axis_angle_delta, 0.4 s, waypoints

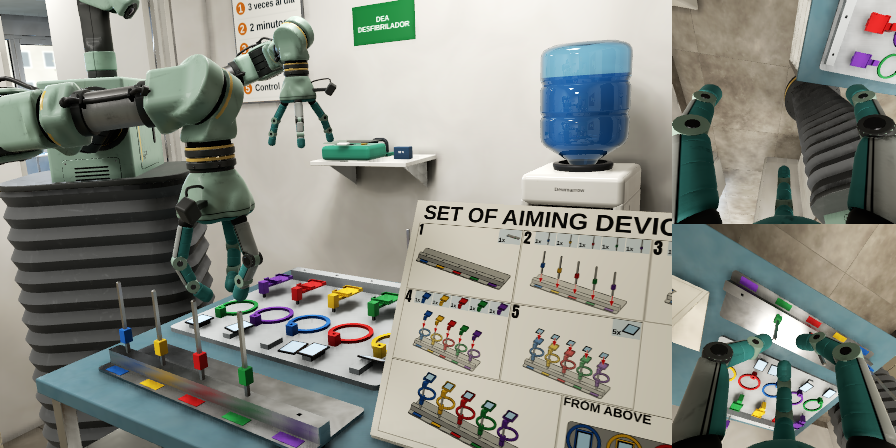R 343 -652 179, 1 -1 -100, -76 65 -1, 33, tips 0 -25 147, 21 12 146, -21 12 147. L 449 64 307, 0 0 -100, 0 -100 0, 142, tips 0 82 147, 71 -41 147, -71 -41 147. Base. Camera 455 -1375 407, 4 98 -21, 100 -6 -6

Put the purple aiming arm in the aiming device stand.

right position: 10.0 12.9 -0.2; rotation: -0.60 -0.76 0.24 1.9; gripper: 3.3; thumb: 0.0 0.0 0.0; index: 0.1 0.0 0.1; middle: 0.0 0.0 0.0
left position: -0.1 -0.1 0.0; rotation: 0.62 -0.73 -0.29 0.1
base: 0.0 0.0 0.0
